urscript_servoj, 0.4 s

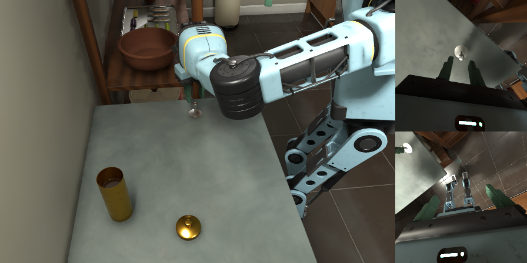R joints 102 29 -72 130 104 -104 102, 284 -95 316, 0 0 -100, 0 -100 0, 110. L joints 83 35 -90 97 74 -82 18, 454 159 79, 0 0 -100, -72 -70 0, 36. Torso joints 505. Base. Camera 242 900 711, 18 -67 -72, -96 -27 0
servoj([1.7842, 0.5143, -1.2495, 2.2699, 1.8082, -1.8095, 1.7878]) # right
rq_move(0) # right
servoj([1.4431, 0.6032, -1.5657, 1.6923, 1.2889, -1.4363, 0.3061]) # left
rq_move(172) # left
set_torso([0.505])
set_base([0.000, 0.000, 0.0000])

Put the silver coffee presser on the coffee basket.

servoj([1.3974, 0.5854, -1.5815, 1.6484, 1.2492, -1.3925, 0.2928]) # left
set_base([0.000, 0.000, 0.0003])
